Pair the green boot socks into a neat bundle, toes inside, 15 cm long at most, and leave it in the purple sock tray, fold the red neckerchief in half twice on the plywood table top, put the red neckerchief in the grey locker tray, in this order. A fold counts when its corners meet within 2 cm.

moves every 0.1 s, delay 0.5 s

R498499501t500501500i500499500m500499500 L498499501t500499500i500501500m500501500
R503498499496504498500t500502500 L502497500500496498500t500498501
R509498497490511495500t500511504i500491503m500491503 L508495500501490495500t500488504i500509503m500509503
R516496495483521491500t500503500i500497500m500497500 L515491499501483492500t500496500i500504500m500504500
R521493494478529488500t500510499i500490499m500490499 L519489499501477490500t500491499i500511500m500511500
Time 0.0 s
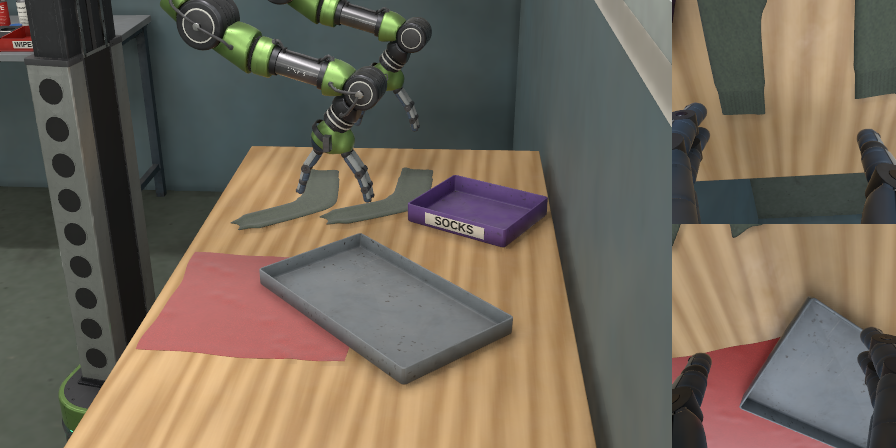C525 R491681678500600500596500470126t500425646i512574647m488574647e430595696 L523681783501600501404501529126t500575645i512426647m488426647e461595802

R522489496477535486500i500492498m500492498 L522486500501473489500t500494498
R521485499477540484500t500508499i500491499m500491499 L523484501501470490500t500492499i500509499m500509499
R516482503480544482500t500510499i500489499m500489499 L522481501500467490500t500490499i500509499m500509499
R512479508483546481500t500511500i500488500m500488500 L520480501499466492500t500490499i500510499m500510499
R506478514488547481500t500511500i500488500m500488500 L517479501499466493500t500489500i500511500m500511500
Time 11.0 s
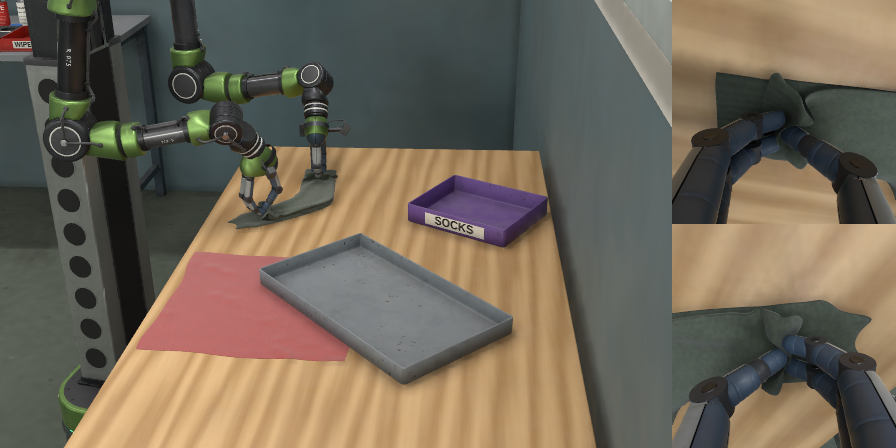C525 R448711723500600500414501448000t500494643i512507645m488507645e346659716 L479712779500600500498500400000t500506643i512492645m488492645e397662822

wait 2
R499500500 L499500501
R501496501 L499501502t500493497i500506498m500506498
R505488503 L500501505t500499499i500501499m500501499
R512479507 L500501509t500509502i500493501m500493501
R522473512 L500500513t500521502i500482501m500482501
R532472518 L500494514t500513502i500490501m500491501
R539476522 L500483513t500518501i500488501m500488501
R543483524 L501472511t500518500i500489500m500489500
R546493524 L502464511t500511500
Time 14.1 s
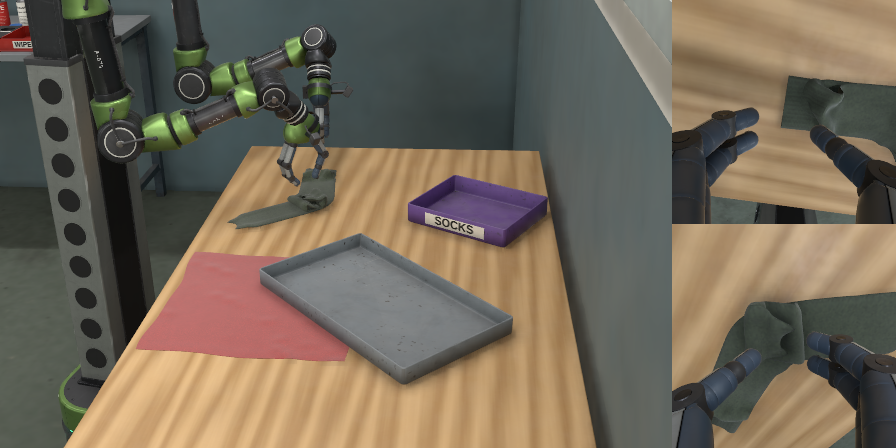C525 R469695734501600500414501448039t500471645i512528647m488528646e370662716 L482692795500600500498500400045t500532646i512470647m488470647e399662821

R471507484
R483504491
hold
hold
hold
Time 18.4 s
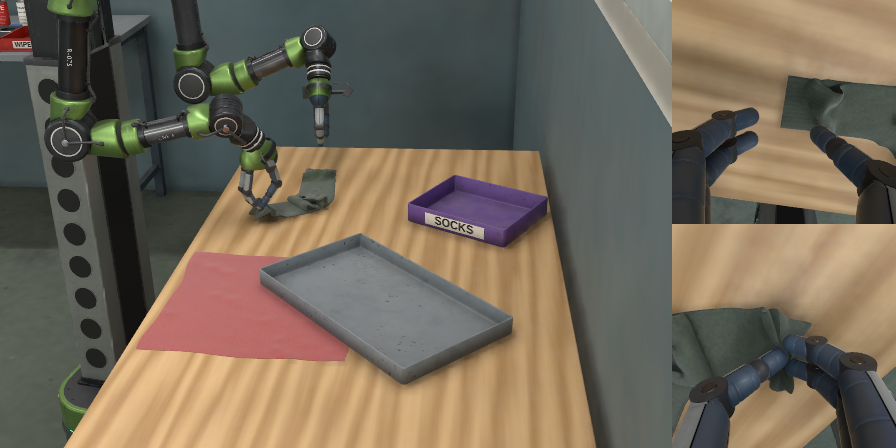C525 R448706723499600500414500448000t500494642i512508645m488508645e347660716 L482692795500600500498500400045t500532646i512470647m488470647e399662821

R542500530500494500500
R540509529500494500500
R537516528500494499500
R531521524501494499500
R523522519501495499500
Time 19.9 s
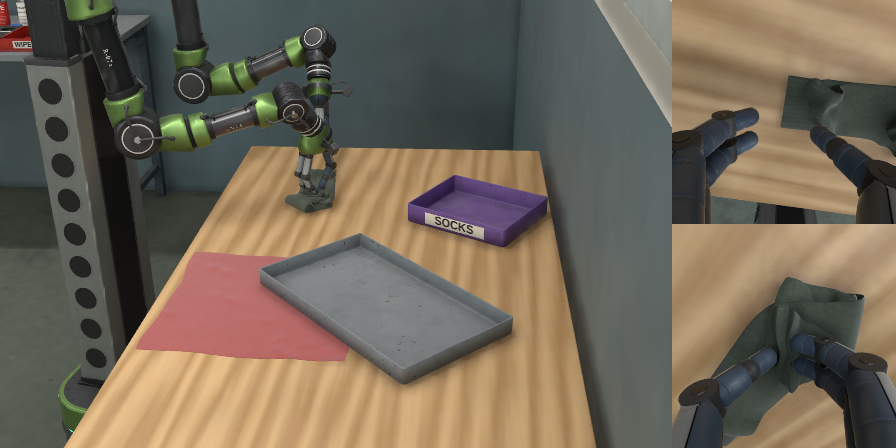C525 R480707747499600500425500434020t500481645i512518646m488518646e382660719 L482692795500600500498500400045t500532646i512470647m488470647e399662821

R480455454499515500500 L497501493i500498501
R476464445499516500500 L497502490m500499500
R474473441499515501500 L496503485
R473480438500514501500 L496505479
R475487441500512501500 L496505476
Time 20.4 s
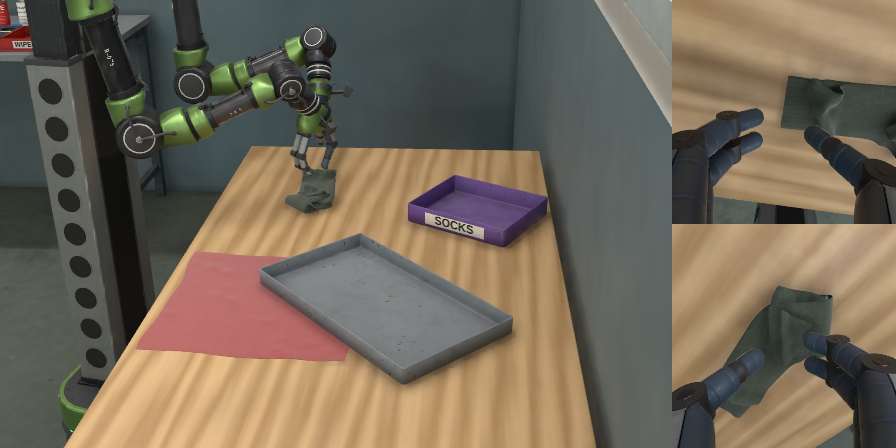C525 R479691742500600500421500438034t500474645i512525646m488525646e383660718 L482693795500600500498500400037t500527645i512474646m488473646e399662821

R478493447500509501500 L496506475
R483497460499507500500 L496504480
R490498477 L497503488
R495499491
R498499498
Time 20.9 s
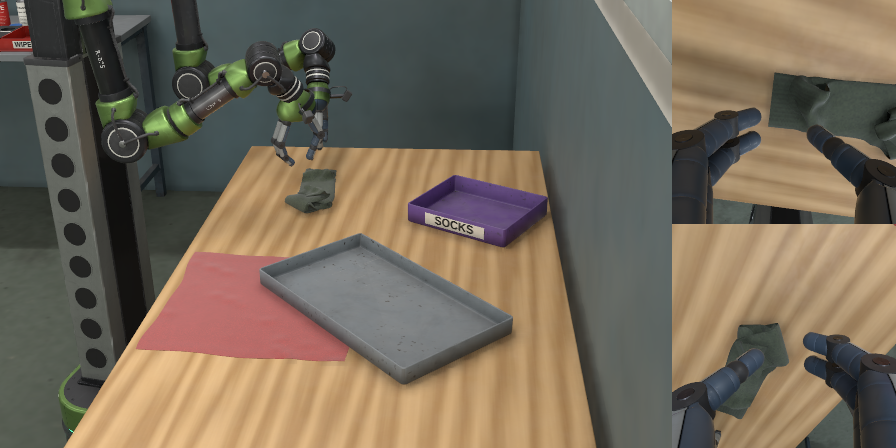C525 R469677717500600501409500458034t500474645i512525646m488525646e376661715 L481694788499600501498501400040t500529645i512472647m488472647e399662821

hold
hold
L499512501
L499526501500501500500
L499538501
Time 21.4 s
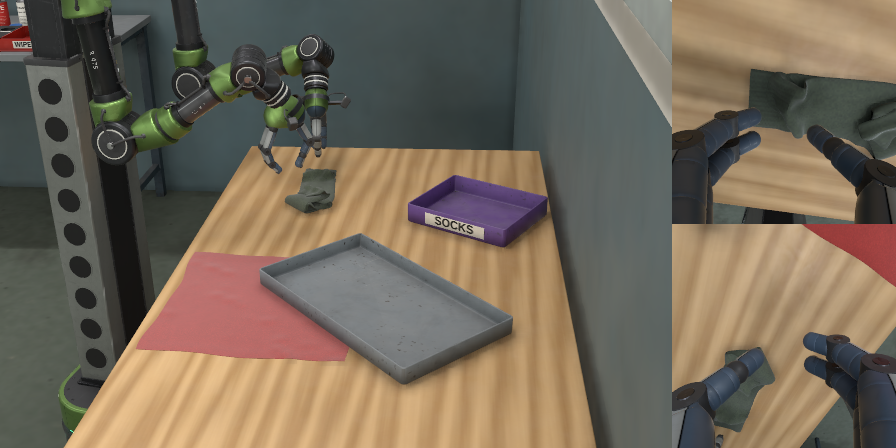C525 R465677706500600500407500463034t500474645i512525646m488525646e373661714 L480696783500600501498501400040t500529645i512472647m488472647e399662821

L499541501500502500500
L499536501
L499528500t500497501i500505500m500505500
L499516498t500496501
L499507495t500496500i500506500m500505500
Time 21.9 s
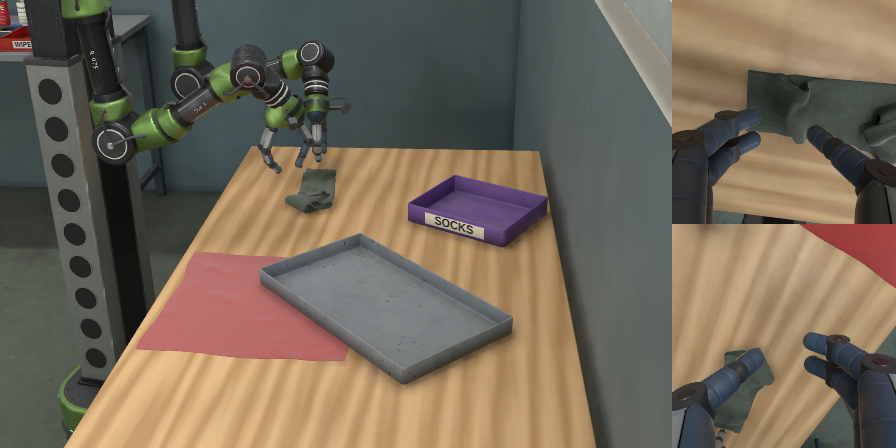C525 R465677706500600500407500463034t500474645i512525646m488525646e373661714 L480701783499600501497501400040t500529645i512472647m488472647e398662821

L498503494t500495500i500506500m500505500
L498503492t500492500i500506500m500505500
L498503492t500491501i500506500m500506500
L498503492t500497501i500506500m500506500
Lt500497501i500506500m500506500
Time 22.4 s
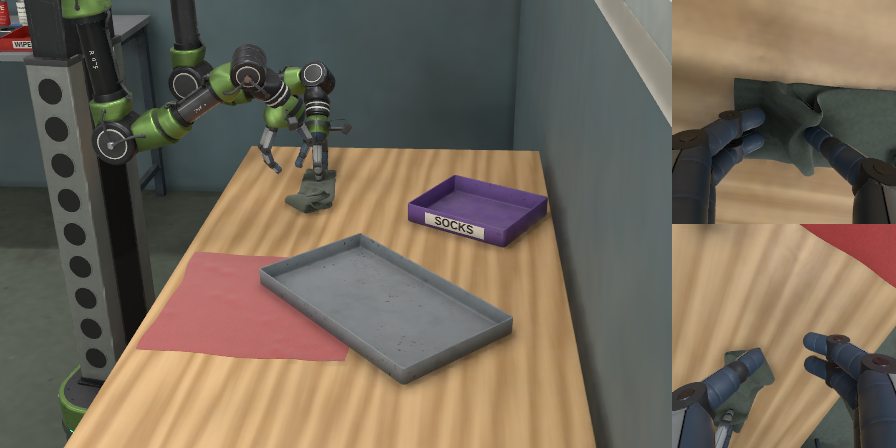C525 R465677706500600500407500463034t500474645i512525646m488525646e373661714 L480712782499600500496500400033t500526645i512476647m488476647e397662821

Lt500497501i500506500m500506500
L499502500t500497501i500506500m500506500
L499501500t500497501i500506500m500506500
L499499500t500501500i500507499m500507499
L499496501i500508499m500508499
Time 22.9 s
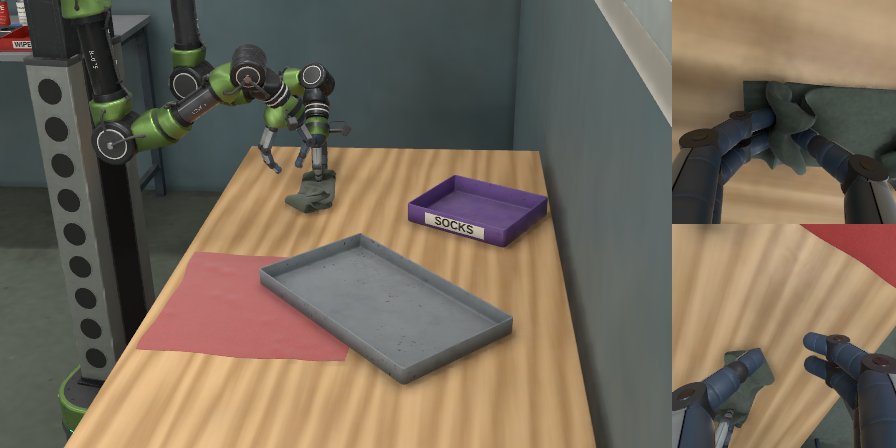C525 R465677706500600500407500463034t500474645i512525646m488525646e373661714 L480713779499600500496500400014t500514645i512484647m488483647e398662821

L499491499i500508499m500508499
L500484497i500508499m500508499
L500482496t500499500i500508499m500508499
L500486497t500498499i500504498m500504498
Lt500492497i500507496m500507496
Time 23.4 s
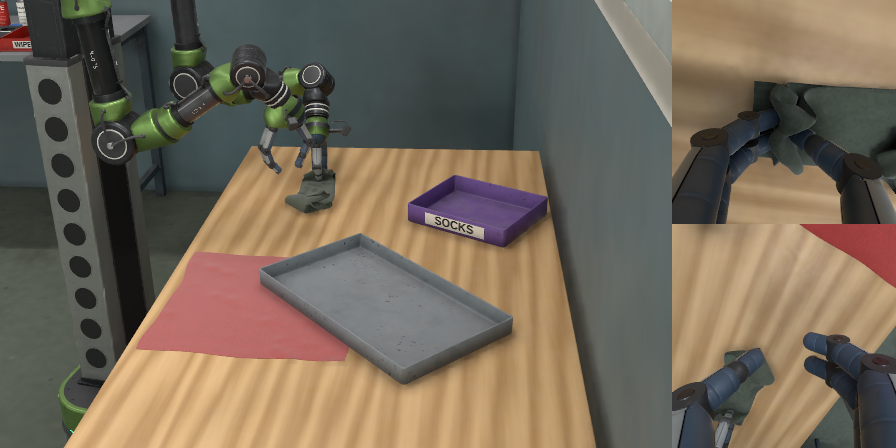C525 R465677706500600500407500463034t500474645i512525646m488525646e373661714 L480712779499600500496500400007t500513646i512489648m488489648e398662821

Lt500486495i500510495m500510495
Lt500483493i500512494m500512494
Lt500484494
hold
L499497499
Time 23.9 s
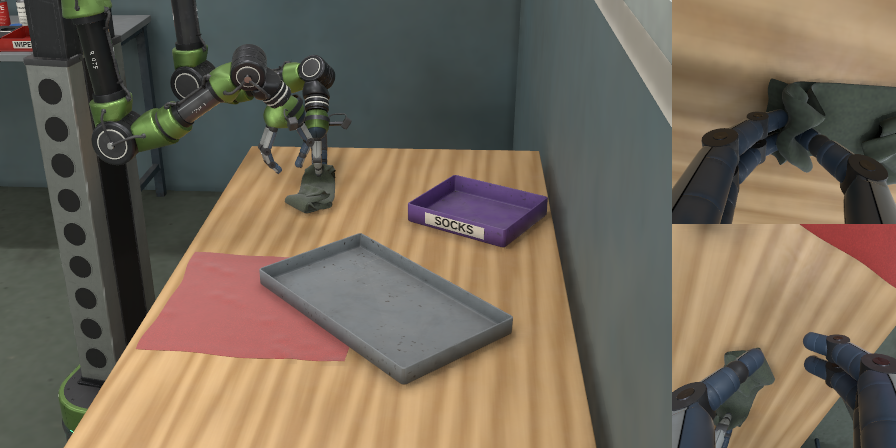C525 R465677706500600500407500463034t500474645i512525646m488525646e373661714 L480707778499600501496501400005t500517646i512495648m488494648e399662821

L499490497
L498481493500501500500
L496473486500505500500
L494470477500510500500
L493474467500516500500
L492481460500519500500
L492489455500520500500m500512495
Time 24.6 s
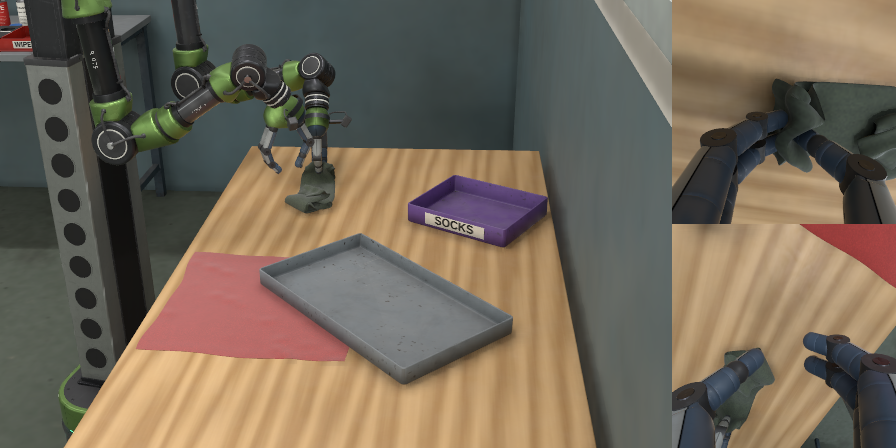C525 R465677706500600500407500463034t500474645i512525646m488525646e373661714 L480704777499600501496501400003t500515646i512495647m488494647e399662821

L491496454500520501500
L489504454499520501500
L487511456499520500500
L485517459499519500500
L485520463499517500500
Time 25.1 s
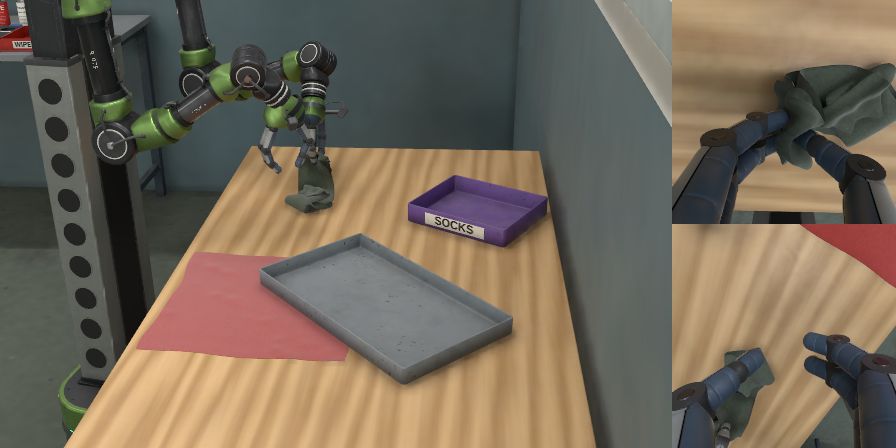C525 R465677706500600500407500463034t500474645i512525646m488525646e373661714 L478695763500600501475501403003t500514646i512495647m488495647e407661817

L486519471499512500500
L489515480499507500500t500487494i500511495m500511495
L494508491t500492496i500504497m500504497
L499503500500502500500t500497499i500496499m500496499
L502500505t500509500i500483499m500483499
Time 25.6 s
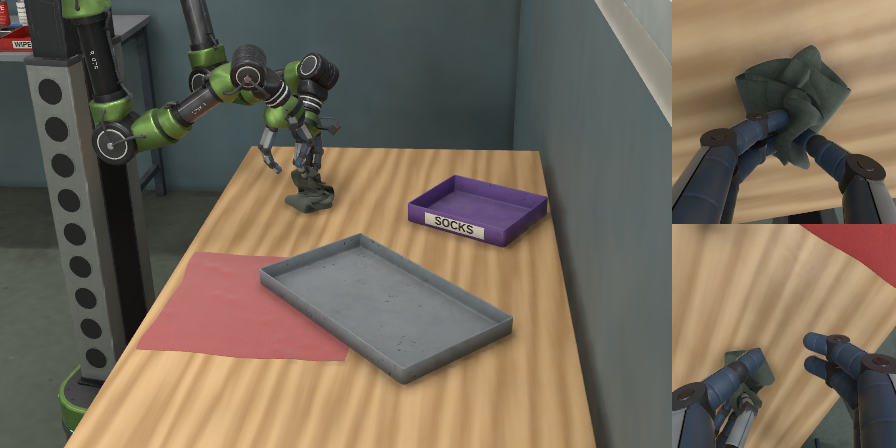C525 R465677706500600500407500463034t500474645i512525646m488525646e373661714 L474700745500600501450501414002t500514645i512495647m488495647e414660810

L504499506t500503501i500490500m500491500
L504498506t500511500i500484500m500485499
L504495506t500515500i500483500m500483500
L502487504t500515500i500485500
L500478502
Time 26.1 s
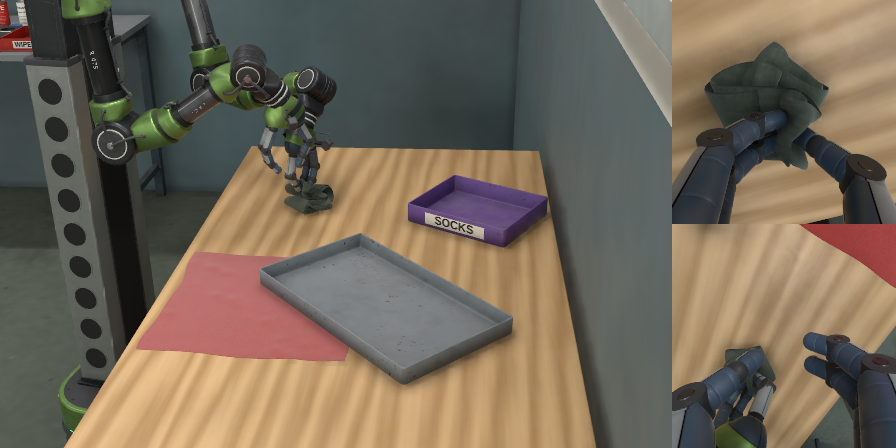C525 R465677706500600500407500463034t500474645i512525646m488525646e373661714 L471704740500600501444501417005t500514645i512492646m488492647e414659808

L499468501
L499463501t500501500
L499462501
L500467501
L500478501
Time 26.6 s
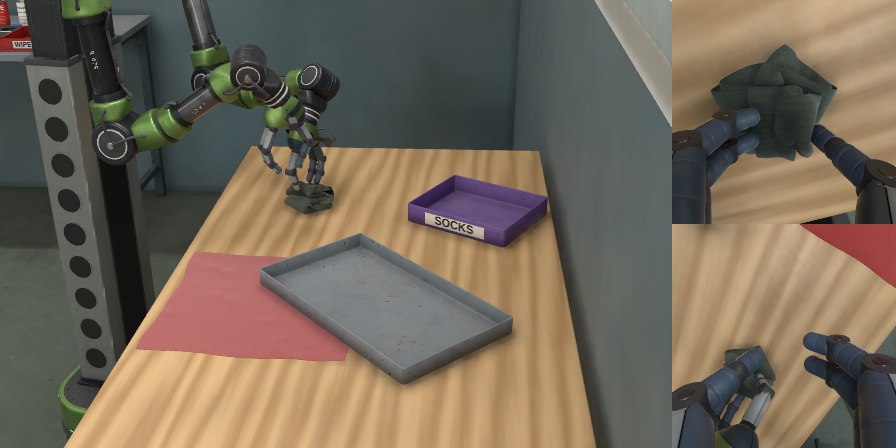C525 R465677706500600500407500463034t500474645i512525646m488525646e373661714 L473700742500600501444501417048t500533646i512468646m488469646e415659808

hold
hold
hold
R494500486500504500500 L500500500500499500500t500502500i500498500m500498500
R489501470500509500500 L502500500500498500500t500504500i500496500m500495500
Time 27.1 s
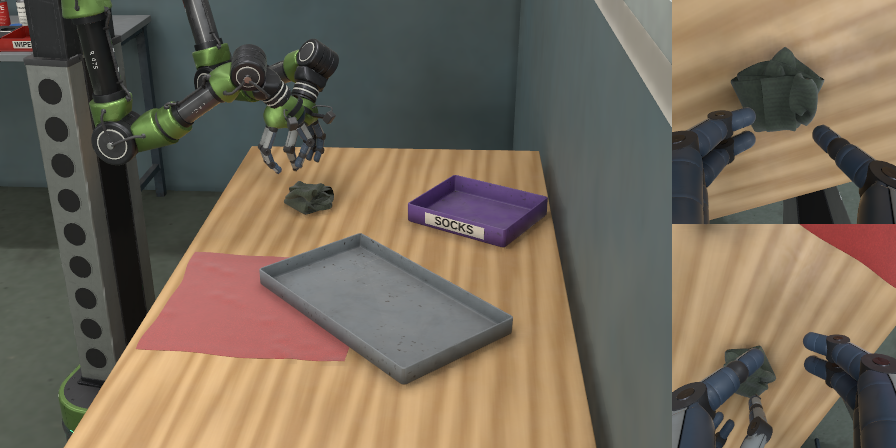C525 R465677706500600500407500463034t500474645i512525646m488525646e373661714 L473687742500600501444501417050t500534646i512467646m488467646e417659807

R483501449500515500500 L503500500500497500500t500512500i500488500m500487500
R479500436500519500500 L504500500500497500500t500504500i500496500m500496500
R476499428500522501500 L505500500500497500500t500509500i500491500m500491500
R474499428499523501500 L505500500500497500500t500514500i500486500m500486500
R477500435499520501500 L505499500t500522500i500478500m500478500
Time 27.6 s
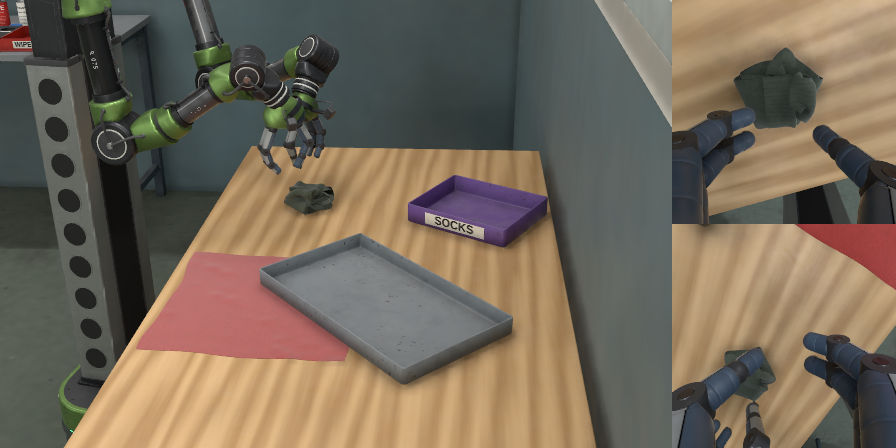C525 R464677702500600500406500467034t500474645i512525646m488525646e373661714 L474686742500600501444501417053t500536646i512466646m488466646e418658806

R480501447499516500500 L504499500499498500500t500524500i500474500m500479501
R487501466499510500500 Lt500518500i500480500m500483500
Lt500512499i500488499m500487499
hold
hold
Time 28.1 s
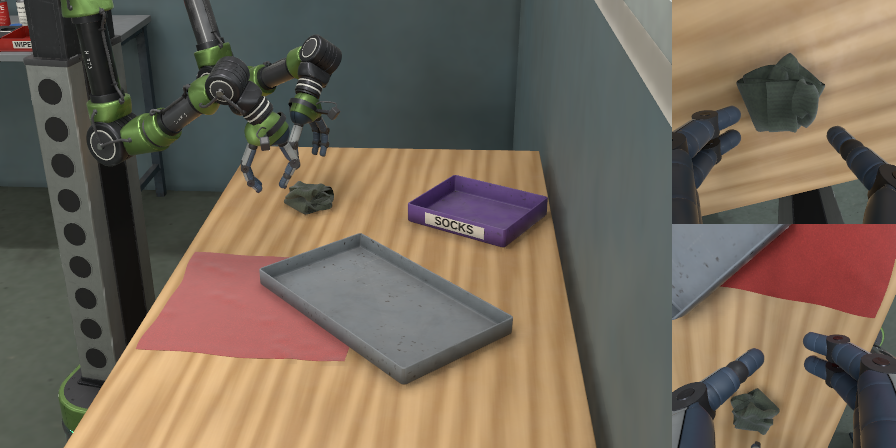C525 R455677675500600501400500496034t500474645i512525646m488525646e372661712 L476686742499600501448501415091t500555646i512447647m488447647e419658806

Li500499500m500499500
hold
hold
hold
R500499501
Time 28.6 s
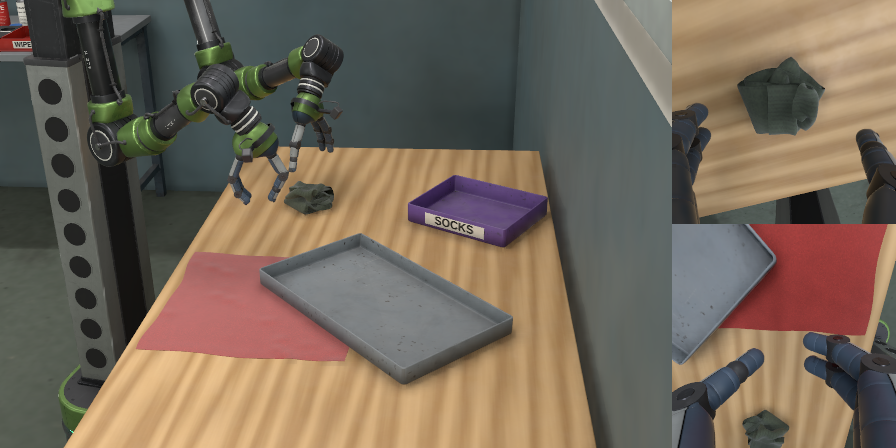C525 R452677666500600501400500504034t500474645i512525646m488525646e372661711 L476686742499600500449500414126t500575645i512427646m488426646e419658806

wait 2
L499511501
L499525502
L500540503
L500548504
L500551504
L500549503
L500541502
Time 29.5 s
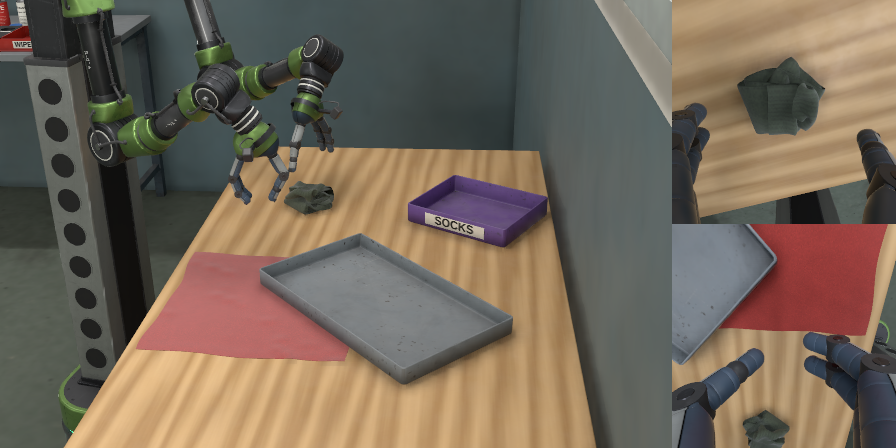C525 R453677666500600500400499504034t500474645i512525646m488525646e373661711 L476686742499600500449500414126t500575645i512426646m488426646e419658806

R499499501 L499531501
L499518501
hold
hold
L499500501t500495500i500505500m500505500
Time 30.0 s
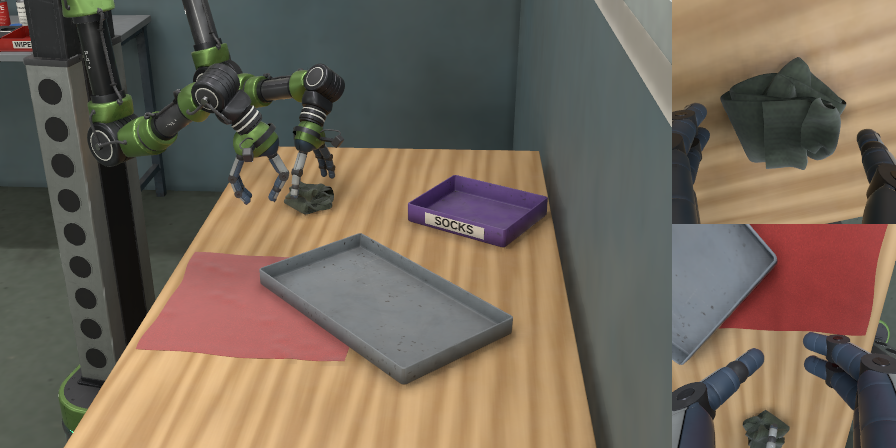C525 R453677666500600500400500504034t500474645i512525646m488525646e373661711 L477705743499600501449500414126t500575645i512426646m488426646e416659808

Lt500487500i500513500m500513500
Lt500488500i500512500m500512500
Lt500489500i500512500m500512500
Lt500488500i500512500m500512500
L499498501500500500500t500488500i500513500m500513500
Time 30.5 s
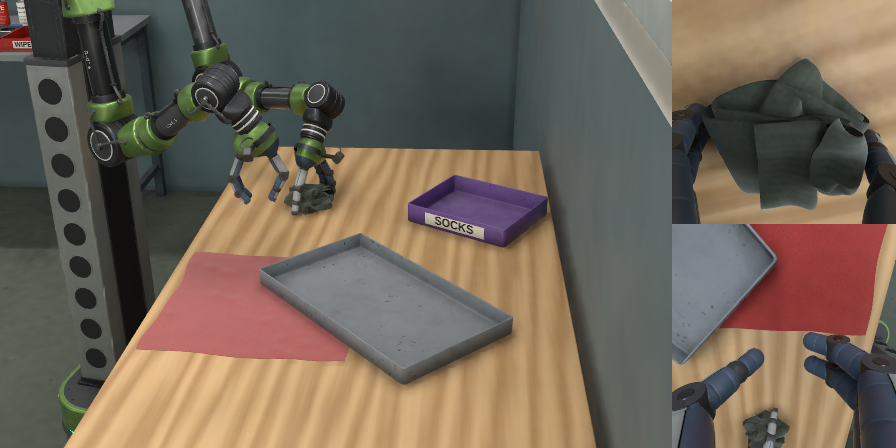C525 R453677666500600500400500504034t500474645i512525646m488525646e373661711 L477713743499600500449500414126t500575645i512426646m488426646e415659809

L499497501t500488500i500513500m500513500
L499494501t500488500i500513500m500513500
L500491500t500488500i500513500m500513500
L500484501t500488500i500513500m500513500
L499477501t500488500i500512500m500512500
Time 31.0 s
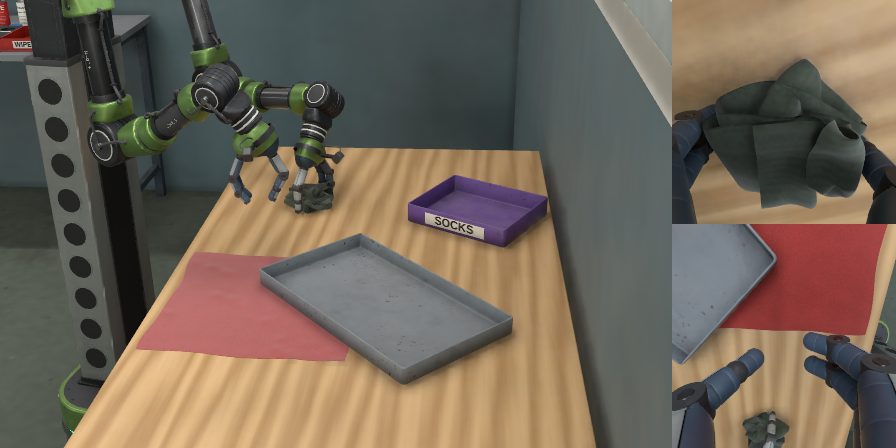C525 R453677666500600500400500504034t500474645i512525646m488525646e373661711 L477713743500600501449500414100t500558646i512441646m488441646e415659809

L499469501t500488500i500512500m500512500
L498463501t500488500i500512500m500512500
L499462500t500492500i500508500m500508500
L499464501t500494498i500504499m500504499
L500475501t500489496i500508498m500508498
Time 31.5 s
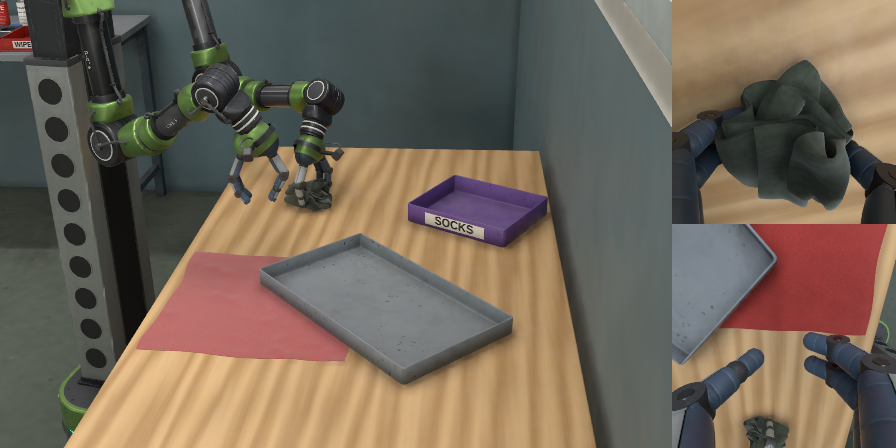C525 R453677666500600500400500504034t500474645i512525646m488525646e373661711 L477710743499600501449500414059t500538646i512463646m488463646e415659809

Lt500486495i500510497m500511497
Li500509498
Lt500492498i500507499
Lt500493499i500506499m500507499
Li500506499
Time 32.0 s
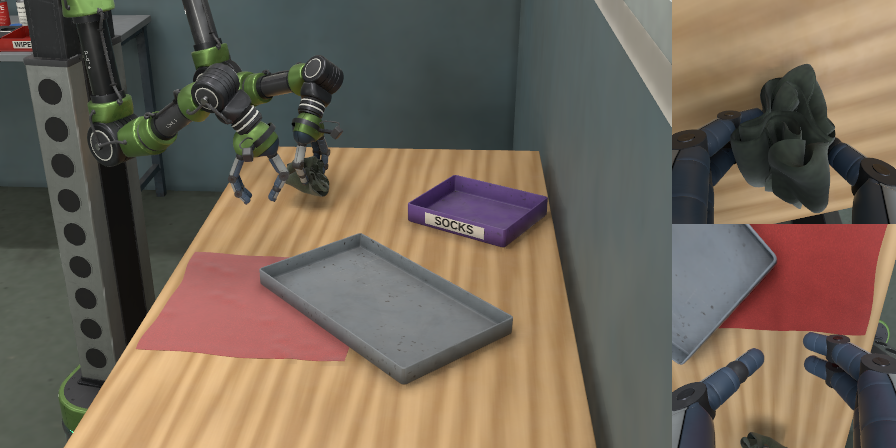C525 R453677666500600500400500504034t500474645i512525646m488525646e373661711 L476696743500600500449500414034t500525645i512475646m488474646e417659808

Lt500492498i500507498m500508498
Lt500493498i500506499m500507498
L499491500t500495499i500504499m500505499
L499479500t500497500i500503500m500504500
L499468500t500498500i500502500m500503500
L499464501t500498500i500501500m500503500
L499472501t500498500
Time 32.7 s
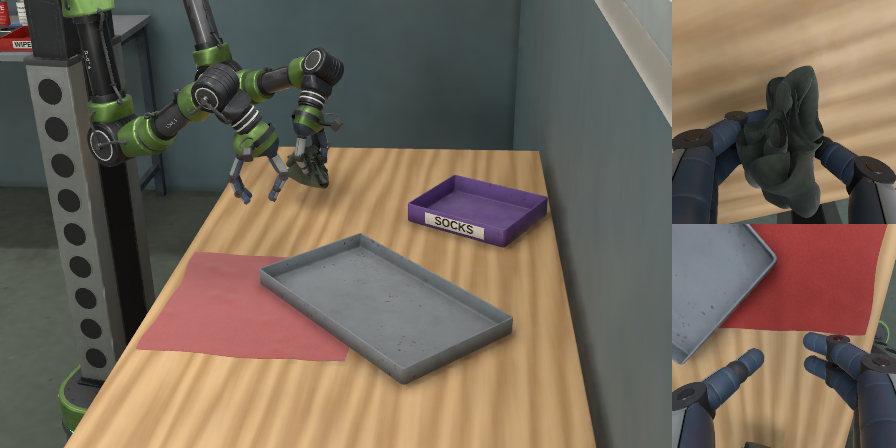C525 R453677666500600500400500504034t500474645i512525646m488525646e373661711 L477694743499600501449500414021t500518644i512481645m488480646e417659807

L499483501t500499500m500502500
Li500501500m500502499
hold
hold
Lt500499500
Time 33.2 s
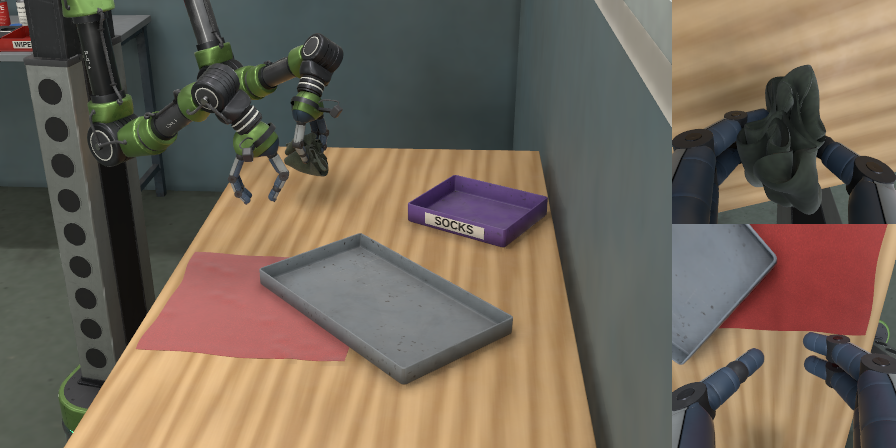C525 R453677666500600500400500504034t500474645i512525646m488525646e373661711 L476684743500600500449500414024t500520645i512479646m488478647e419658806

hold
Li500501500m500502500 B501497501
B504490502
B508482503
B512474504
B515466505
B518459506
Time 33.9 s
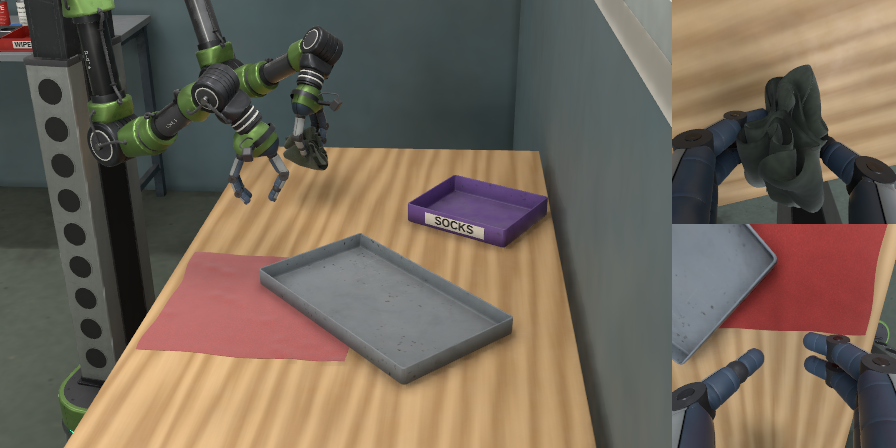C525 R453677666500600500400500504034t500474645i512525646m488525646e373661711 L476681743499600501449500414026t500522646i512479647m488478647e420658805

R499500498500501500500 B520454508
B522449509
B525444509
B527440510
B528437510
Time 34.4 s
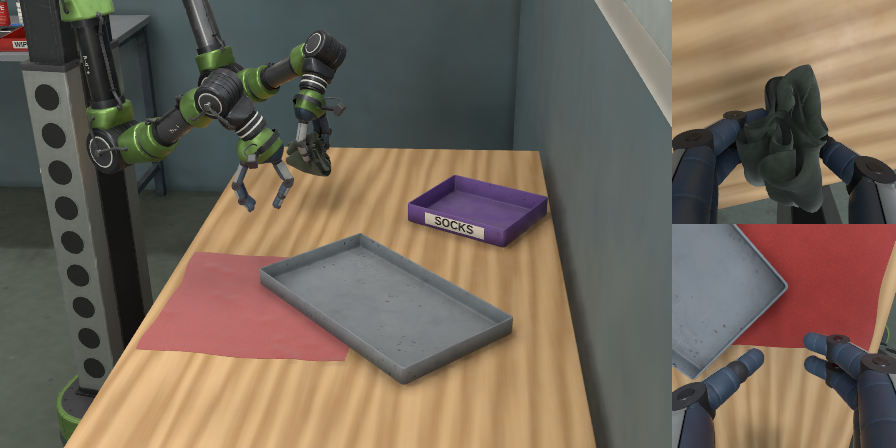C525 R457677651499600500400499503034t500474645i512525646m488525646e376661695 L479681729499600500450500413027t500522646i512478647m488477647e422658790

B529434511
B529433511
B529433511
B529435511
B529436511
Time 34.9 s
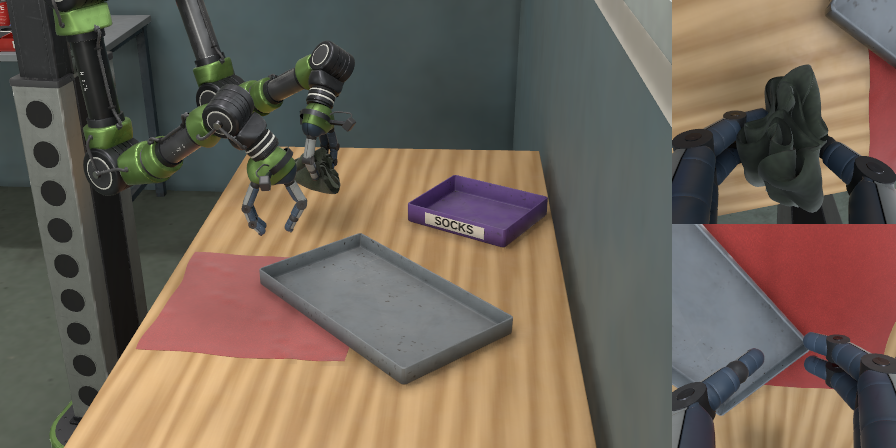C525 R465677622499600500400499500034t500474645i512525646m488525646e383661663 L485681701499600501453500412027t500522646i512478647m488477647e425658760

B527439510
B525443509
L499499502 B523447509
B521452508
R499498503 B519458507
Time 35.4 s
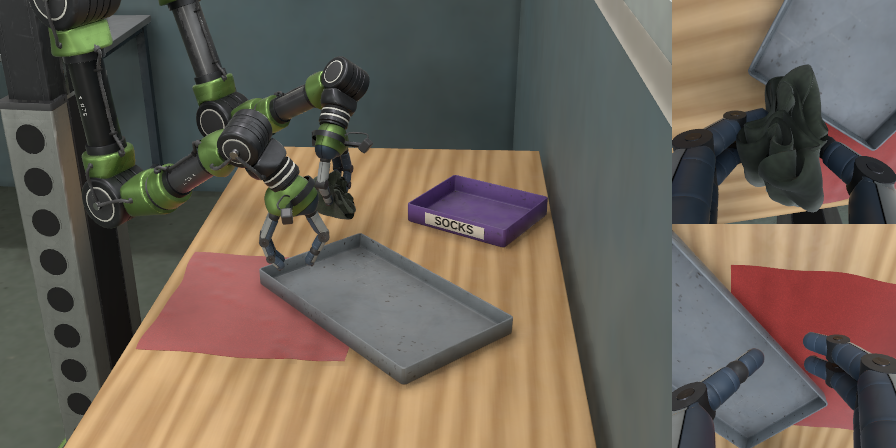C525 R475677591499600500400499496034t500474645i512525646m488525646e390661633 L492681671499600501457500410027t500522646i512478647m488477647e429658731

B516465506
B512472505
B508480503
B505488502
hold
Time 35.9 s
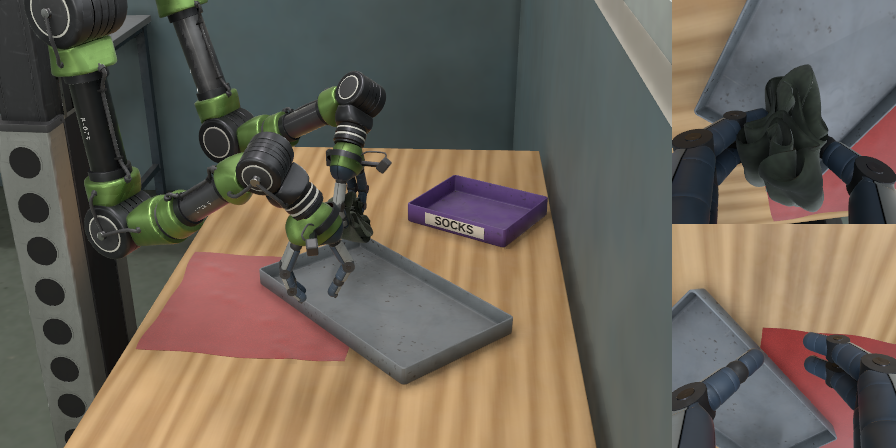C525 R485677564499600500400499493034t500474645i512525646m488525646e399661602 L499681644499600501459500409027t500522646i512478647m488477647e435658702

hold
hold
hold
hold
hold
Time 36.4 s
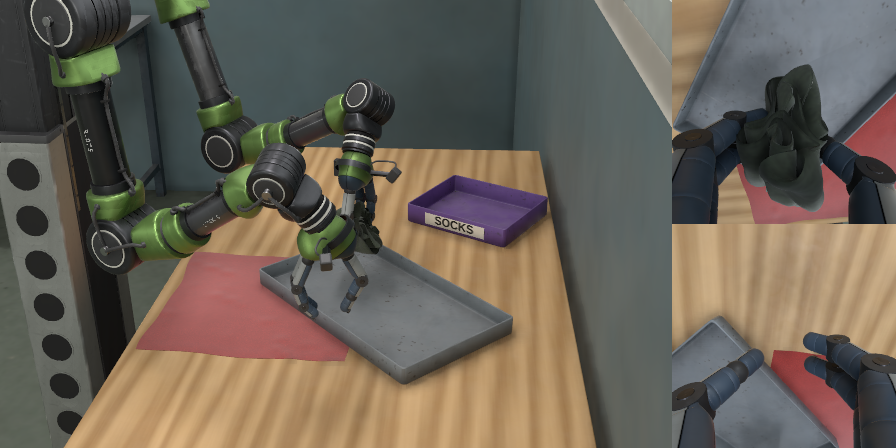C525 R489677554499600500400499492034t500474645i512525646m488525646e403661588 L502681634499600501461500408027t500522646i512478647m488477647e438658688

hold
hold
hold
L509497512500494500500
L519494524500488500500
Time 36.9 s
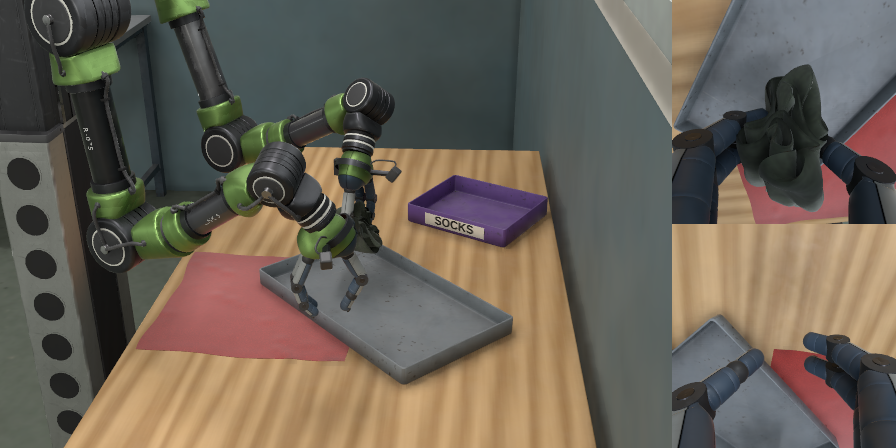C525 R489677554499600500400499492034t500474645i512525646m488525646e404661588 L502681634499600501461500408027t500522646i512478647m488477647e438658688

L531491538500482500500
L537490546500480500500
L543490551500479500500
L546490553500478500500
L547492555500478499500
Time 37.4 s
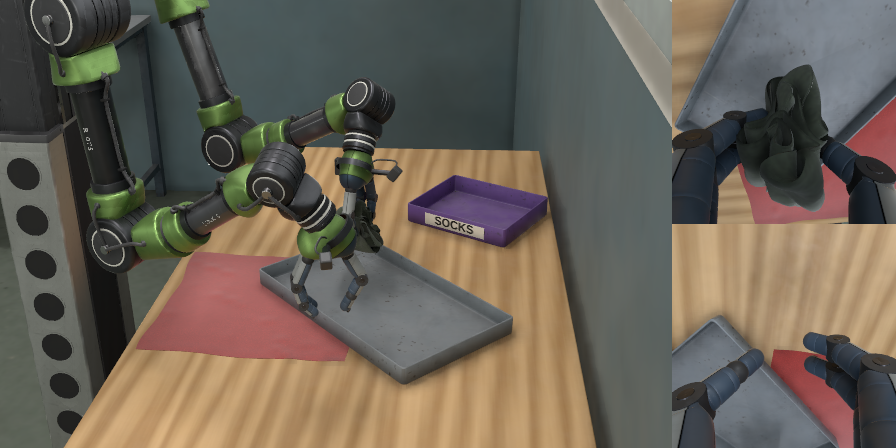C525 R489677554499600500400499492034t500474645i512525646m488525646e404661588 L505681637499600501466500406027t500522646i512478647m488477647e439658689

L546495556501479499500
L546496557501479499500
L545497557501479500500
L546499556501478500500
L547502555501477499500
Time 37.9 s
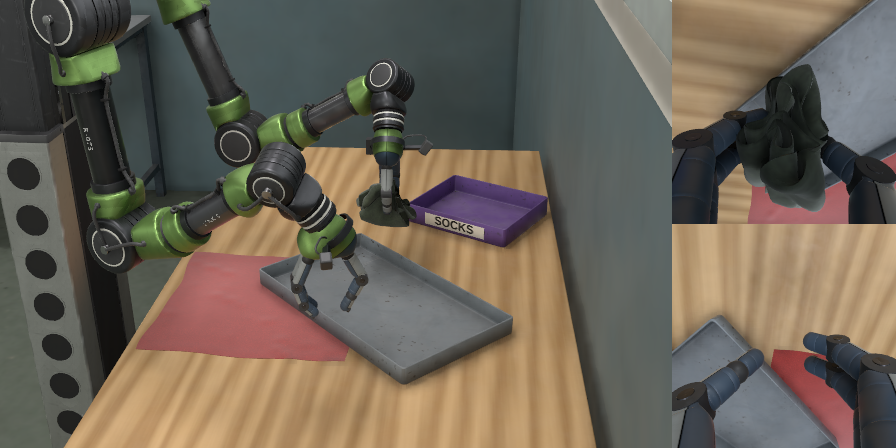C525 R489677554499600500400499492034t500474645i512525646m488525646e404661588 L520677656498600500492500400027t500522646i512478647m488478647e444657693

L546504554500477499500
L545504553500476499500
L543506552500476499500
L541508549501475499500
L537512544501475499500
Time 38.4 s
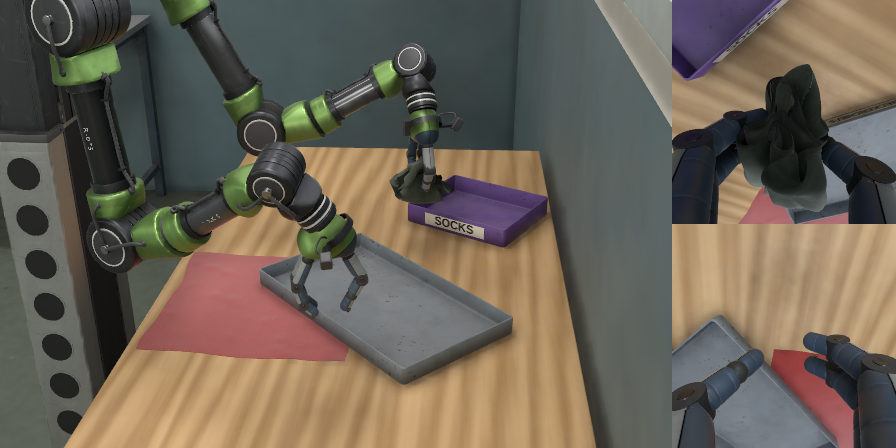C525 R489677554499600500400499492034t500474645i512525646m488525646e404661588 L538677679498600500523500403027t500522646i512478647m488478647e453653699

L533515539501475499500
L529518534501475499500
L526522531501476499500
L524531529500481499500
L522541527500488499500
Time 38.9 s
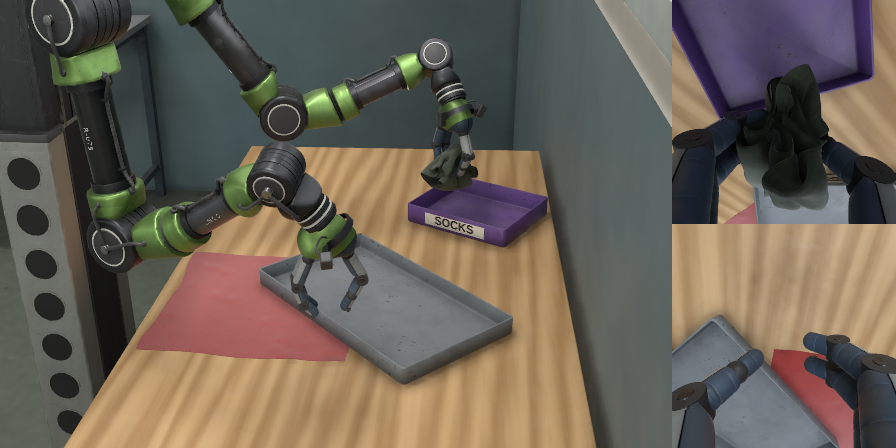C525 R489677554499600500400499492034t500474645i512525646m488525646e404661588 L558680703498600499558500418026t500522646i512479647m488478647e465646707

L517550521
L510555513501498499500
L504550506
L500540501
L498525499
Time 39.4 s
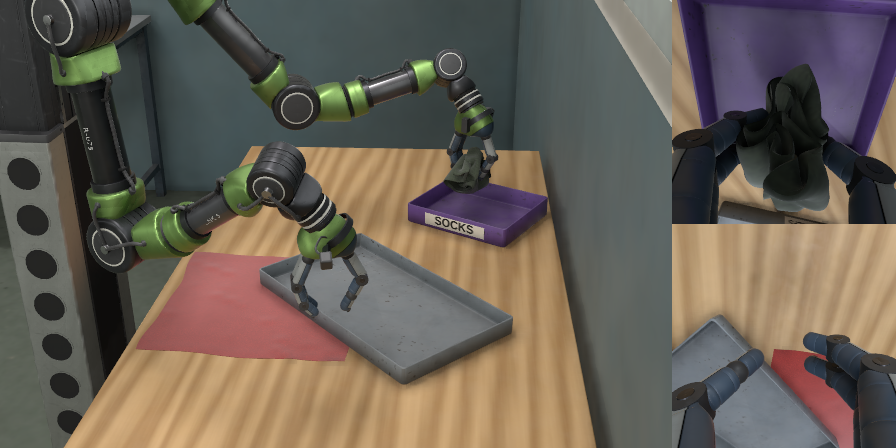C525 R489677554499600500400499492034t500474645i512525646m488525646e404661588 L569691717498600499580501439026t500522646i512479647m488478647e471642712

hold
hold
hold
hold
hold
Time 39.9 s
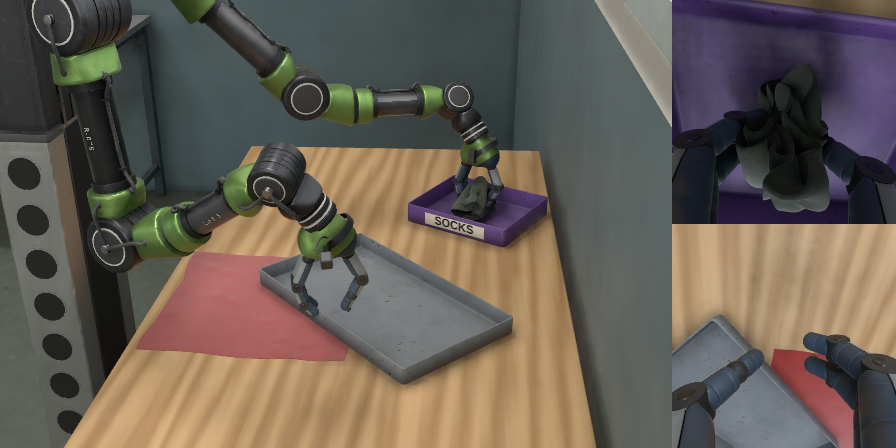C525 R489677555499600500400499492034t500474645i512525646m488525646e404661588 L572709721499600500581501441026t500522646i512479647m488478647e474639714

L499499500
Lt500500499i500500499m500501500
L499498499t500507500i500493500m500494500
L499497499t500504500i500497500m500498500
Lt500511500i500490500m500490499
L500496500t500506500i500497500m500496499
L499496500t500513500i500490500m500489500
L499494500t500516500i500484500m500484500
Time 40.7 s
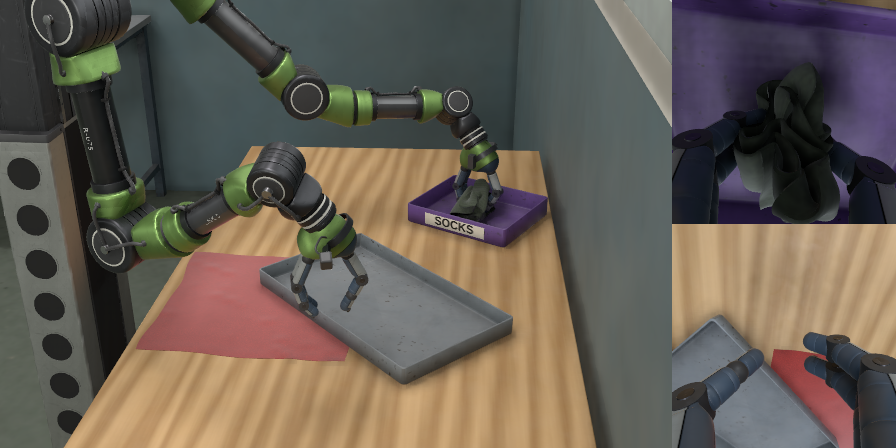C525 R489677554499600500400499492034t500474645i512525646m488525646e404661588 L572711721499600500581500441027t500522645i512478647m488478647e474639714

L498488500t500521500i500477500m500477500
L498479500t500523500i500475500m500475500
L498468500
L497460500
L498453499
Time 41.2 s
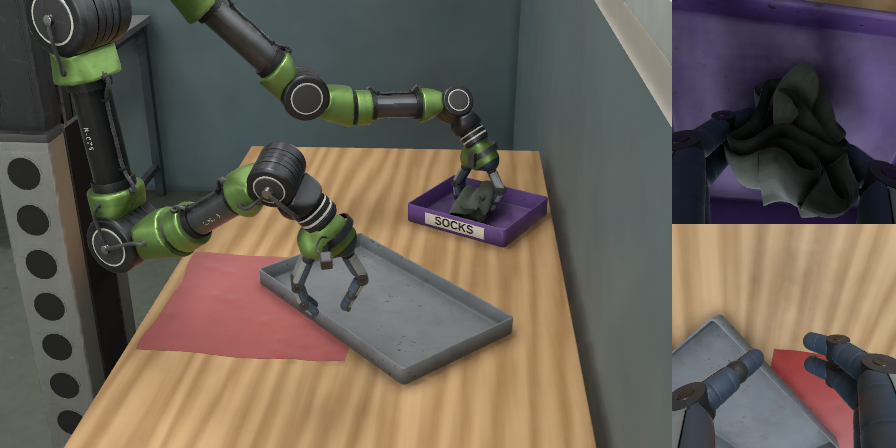C525 R489677554499600500400499492034t500474645i512525646m488525646e404661588 L572709721499600500581501441058t500539646i512464647m488464647e474639713

L499451499
L500453499
L500459499
L500472500
hold
